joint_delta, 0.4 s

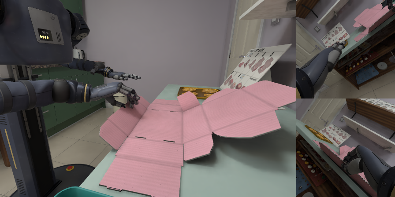R joints 32 46 -82 125 -44 -49 89, 452 -31 842, 61 34 -72, 62 36 70, 0, tips 18 40 123, 20 53 124, 5 49 123, -12 71 121, -27 88 110. L joints -61 21 21 142 31 -16 -3, 302 309 823, 50 -4 -87, -86 7 -50, 30, tips 56 -104 75, 26 -143 97, 4 -154 102, -17 -145 98, -40 -123 85. Torso joints 656. Base. Camera 633 -507 1011, -22 94 -27, 97 23 1

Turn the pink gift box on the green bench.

R545575535435457759619500t499525488i500487494m501485491r500500500l500501500 L501500500500499498500499t500500500i500500500m500500500r500501501l500500500
